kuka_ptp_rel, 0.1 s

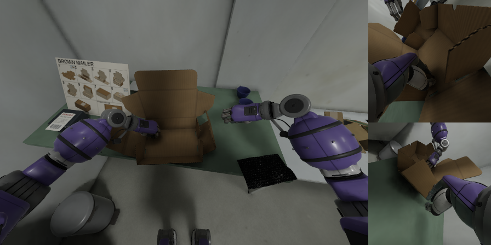R joints 34 43 -10 107 80 -69 -76, 483 -206 955, 47 10 -88, 4 99 13, 9, tips 16 40 121, 20 62 124, 4 66 124, -13 70 121. L joints 46 42 -40 93 74 -58 -64, 482 159 839, 24 2 -97, -12 99 -1, 0, tips 20 -42 122, 20 -54 125, 5 -48 121, -11 -48 119. Torso joints 485. Base. Head 0 51. Camera 134 0 1371, 63 0 -77, 0 -100 0

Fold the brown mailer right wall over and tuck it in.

R: PTP_REL {A1 4.13, A2 0.07, A3 -1.89, A4 1.46, A5 -0.19, A6 -3.84, A7 5.76}
R: GRIP(29.0)
R: SET_thumb({thumb_x 0.1, thumb_y -1.1, thumb_z 0.3})
L: PTP_REL {A1 0.46, A2 0.30, A3 0.17, A4 -1.19, A5 1.72, A6 -1.60, A7 -0.77}
